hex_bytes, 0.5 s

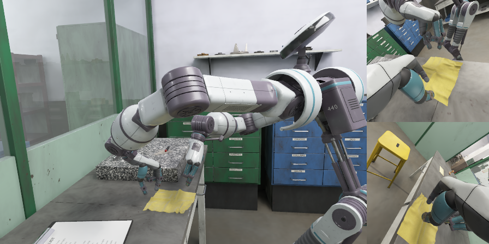R 8 457 1051, -29 95 8, -23 1 -97, 17, tips 21 32 153, 23 84 154, 9 55 93. L -158 488 1040, 3 100 -5, -79 -1 -62, 17, tips 22 -32 153, 23 -84 155, 9 -54 93. Camera 1401, -1 19 98, 100 4 0

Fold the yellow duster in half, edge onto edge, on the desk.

8108678CE81282C833DBA80080080080080080080080080077D7247AC8177B53EDDAD800800800800800800800800800
